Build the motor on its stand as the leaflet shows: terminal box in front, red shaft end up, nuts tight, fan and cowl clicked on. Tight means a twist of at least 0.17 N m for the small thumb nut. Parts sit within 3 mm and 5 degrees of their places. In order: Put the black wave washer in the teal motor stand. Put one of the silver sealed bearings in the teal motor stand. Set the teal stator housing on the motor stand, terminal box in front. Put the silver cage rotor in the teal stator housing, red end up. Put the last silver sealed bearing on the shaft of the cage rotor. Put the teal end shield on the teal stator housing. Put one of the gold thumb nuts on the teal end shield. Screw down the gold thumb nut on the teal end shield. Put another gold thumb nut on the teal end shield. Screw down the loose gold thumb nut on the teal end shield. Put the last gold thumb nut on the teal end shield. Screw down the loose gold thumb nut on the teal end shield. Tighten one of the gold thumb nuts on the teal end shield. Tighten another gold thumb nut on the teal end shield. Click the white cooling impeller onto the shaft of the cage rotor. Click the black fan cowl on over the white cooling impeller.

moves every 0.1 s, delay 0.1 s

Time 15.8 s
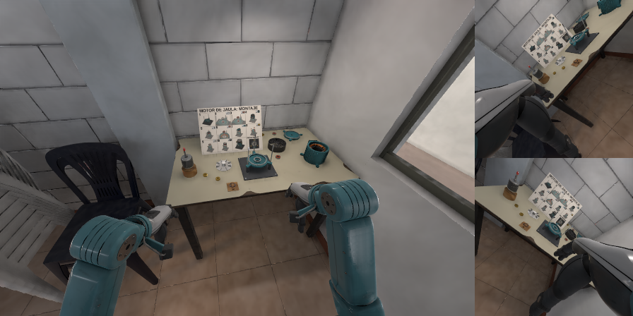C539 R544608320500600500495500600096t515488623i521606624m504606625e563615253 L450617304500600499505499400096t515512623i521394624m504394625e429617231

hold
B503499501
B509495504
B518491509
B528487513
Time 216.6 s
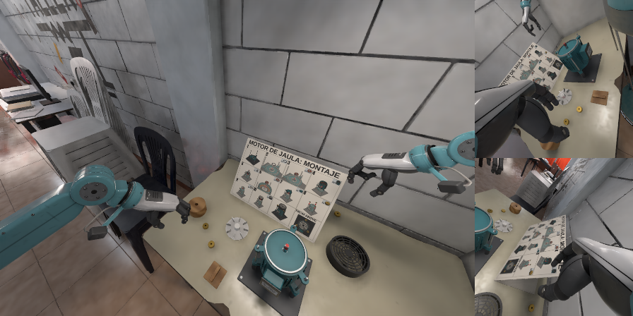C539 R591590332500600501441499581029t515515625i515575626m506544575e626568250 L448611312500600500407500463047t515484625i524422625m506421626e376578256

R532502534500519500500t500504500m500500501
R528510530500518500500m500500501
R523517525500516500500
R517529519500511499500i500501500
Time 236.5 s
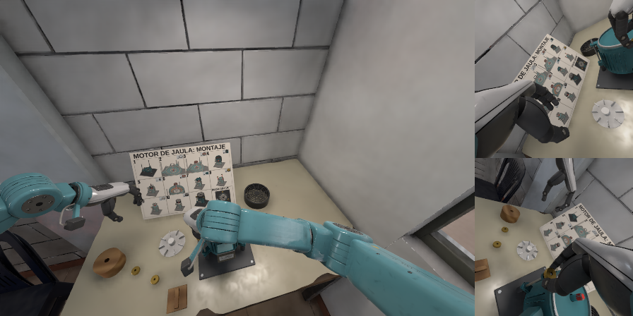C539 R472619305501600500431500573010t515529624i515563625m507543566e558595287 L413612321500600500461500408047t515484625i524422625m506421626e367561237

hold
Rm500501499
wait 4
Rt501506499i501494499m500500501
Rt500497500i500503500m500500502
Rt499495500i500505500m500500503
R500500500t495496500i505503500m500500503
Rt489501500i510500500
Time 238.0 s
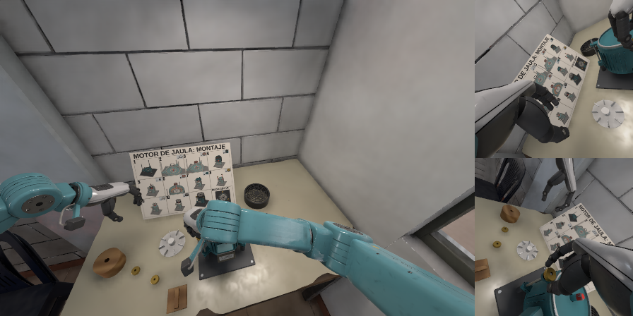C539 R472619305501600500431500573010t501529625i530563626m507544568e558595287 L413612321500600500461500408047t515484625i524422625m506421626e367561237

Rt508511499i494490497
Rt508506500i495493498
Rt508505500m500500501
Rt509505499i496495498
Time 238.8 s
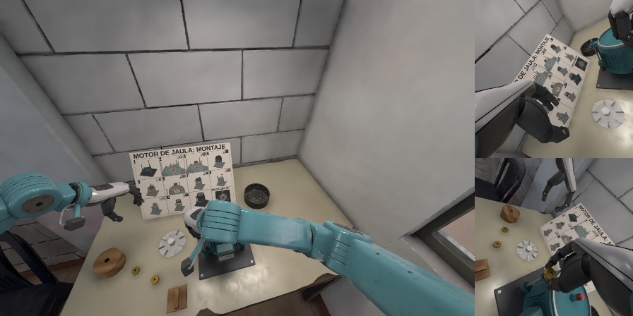C539 R472619305501600500431500573006t505532625i524560626m507544570e558595287 L413612321500600500461500408047t515484625i524422625m506421626e367561237

Rt510508498i495493498
Ri496492498
Rt504500500i497501500
Rt502497500i499503500
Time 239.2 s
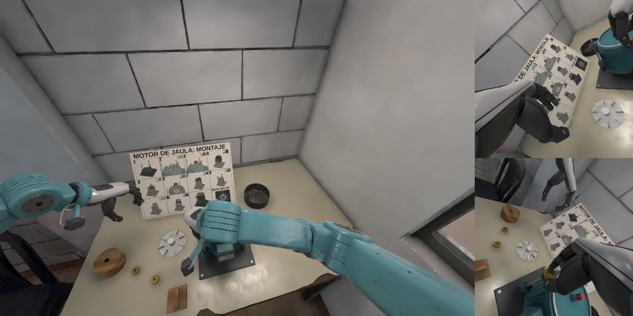C539 R472619305501600500431500573010t513529625i516563626m507544570e558595287 L413612321500600500461500408047t515484625i524422625m506421626e367561237

Rt501495499i500504499
Rt498497499i503503499
Rt492499500i508501500
Rt487504500i513497500
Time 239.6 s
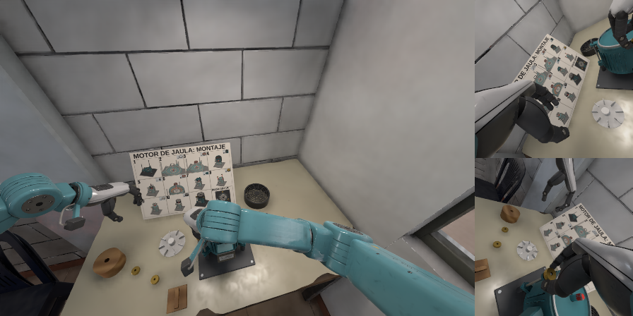C539 R472619305501600500431500573016t514525624i516567625m507544570e558595287 L413612321500600500461500408047t515484625i524422625m506421626e367561237

Rt486507500i513493500
Rt492508500i507493500
Rt500509499i500492499
Rt507510499i495490498
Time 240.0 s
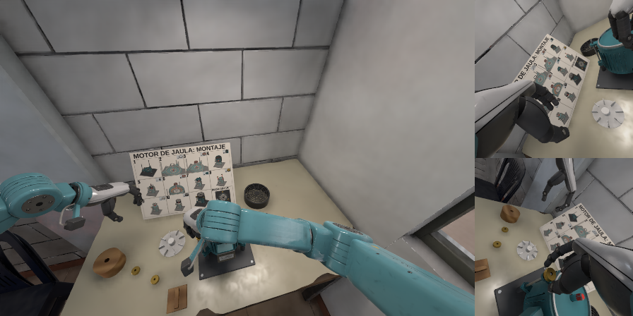C539 R472619305501600500431500573008t499530625i531562625m507544570e558595287 L413612321500600500461500408047t515484625i524422625m506421626e367561237

Rt508510499i494490498
Rt508505500i496494499
Rt508505500i495495498
Rt509505499
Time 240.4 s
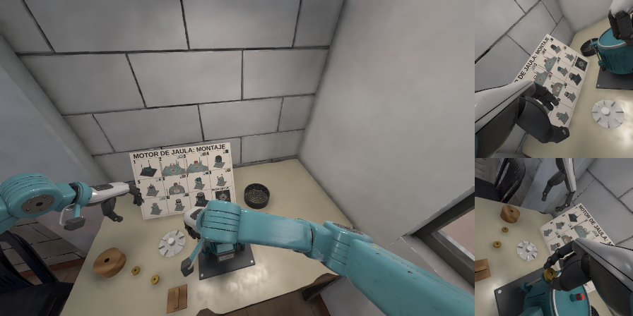C539 R472619305501600500431500573001t502534624i528557626m507544570e558595287 L413612321500600500461500408047t515484625i524422625m506421626e367561237

Rt510505498i495495497
Rt510506498i494495497
Rt511506498i494494497
Rt510508498i494493498
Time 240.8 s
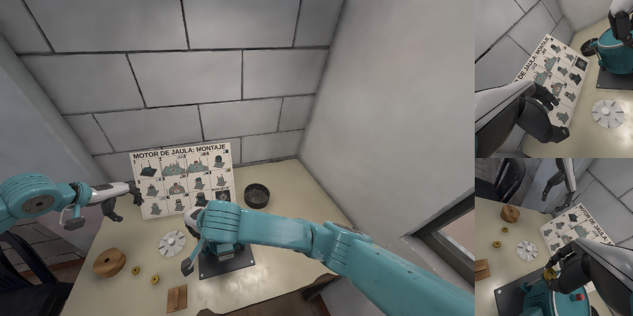C539 R472619305501600500431500573007t506531624i523561625m507544570e558595287 L413612321500600500461500408047t515484625i524422625m506421626e367561237

Rt509509498i495492498
hold
Rt502498500i498502500
Rt501495500i500505500
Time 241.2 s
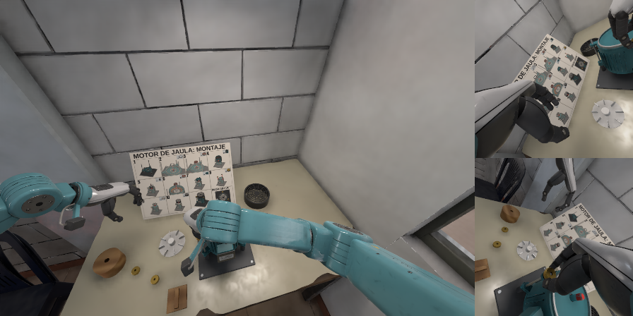C539 R472619305501600500431500573010t514529625i515563626m507544570e558595287 L413612321500600500461500408047t515484625i524422625m506421626e367561237

Rt499496500i501504500
Rt494498500i506502500
Rt488502500i511498500
Rt486506500i514494500
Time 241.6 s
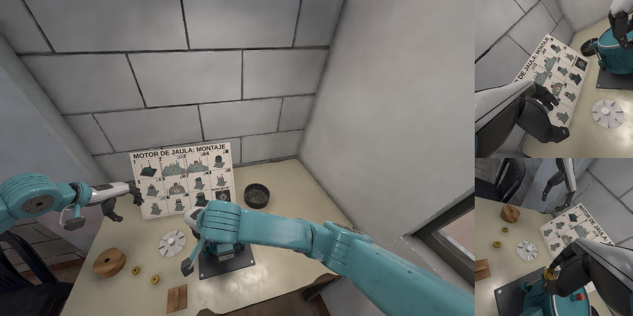C539 R472619305501600500431500573016t513525625i517567626m507544570e558595287 L413612321500600500461500408047t515484625i524422625m506421626e367561237

Rt490508499i510493499
Rt498509499i503492499
Rt505510499i497491498
Rt507510499i494490498
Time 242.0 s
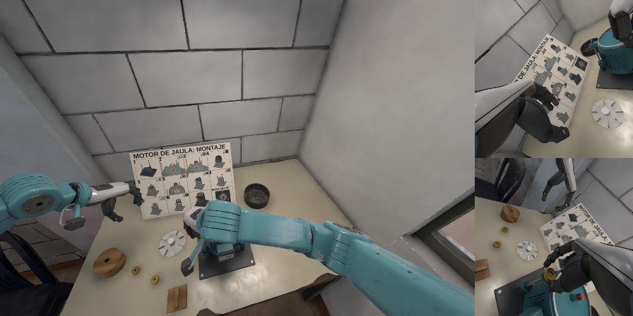C539 R472619305501600500431500573005t500532624i531560625m507544570e558595287 L413612321500600500461500408047t515484625i524422625m506421626e367561237

Rt508506500i495494499
Rt508505500
Rt509505500i496495498
Rt509505499i495495497
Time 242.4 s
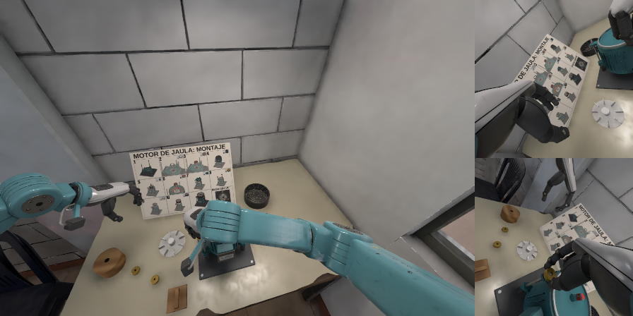C539 R472619305501600500431500573002t502534625i527558626m507544570e558595287 L413612321500600500461500408047t515484625i524422625m506421626e367561237

Rt510506498i494495497
Rt511506498i494494497
Rt510507497i494493497
Rt510508497i495493497
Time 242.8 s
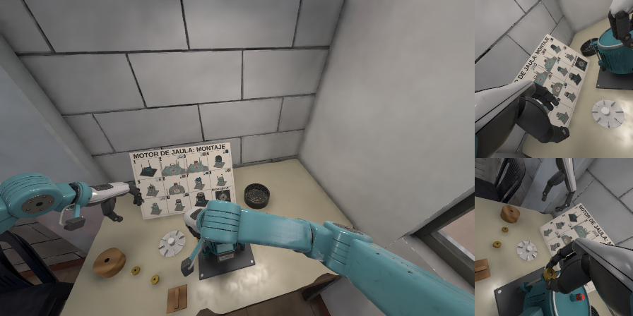C539 R472619305501600500431500573008t508530625i522562626m507544570e558595287 L413612321500600500461500408047t515484625i524422625m506421626e367561237

hold
Rt503499500i497501500
Rt502496500i499504500
Rt501496500i500505500
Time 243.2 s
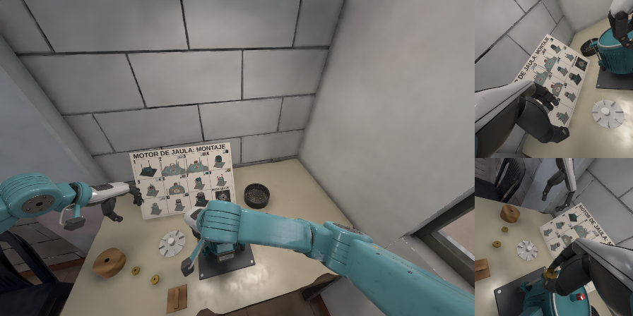C539 R472620305501600500431500573010t514528624i516564625m507544570e558595287 L413612321500600500461500408047t515484625i524422625m506421626e367561237

Rt497497500i504503500
Rt490501500i509500500
Rt486505500i513495500
Rt487507500i512493500
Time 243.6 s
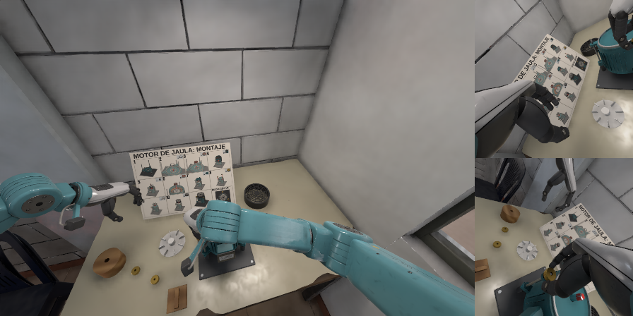C539 R472619305501600500431500573016t511525624i520568625m507544570e558595287 L413612321500600500461500408047t515484625i524422625m506421626e367561237

Rt494508500i506492500
Rt502509500i499491499
Rt507510499i495490498
Rt509507500i495493498
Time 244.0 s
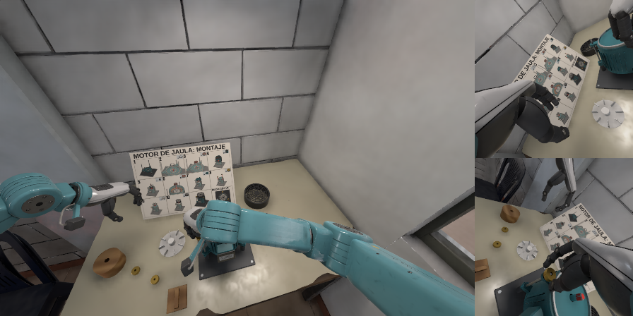C539 R472619305501600500431500573003t500533625i530558625m507544570e558595287 L413612321500600500461500408047t515484625i524422625m506421626e367561237

Ri495494498
Rt508505499i495495498
Rt509506499i495495498
Rt510506498i495495497
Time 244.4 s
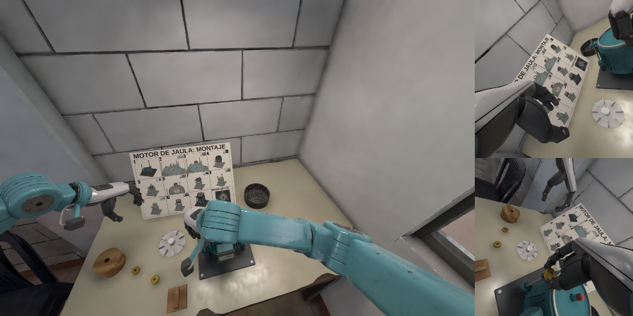C539 R472619305501600500431500573003t503533625i527558626m507544570e558595287 L413612321500600500461500408047t515484625i524422625m506421626e367561237

Rt510506498i494494497
Rt510507497i494494497
Rt509508497i494493497
Rt509509498
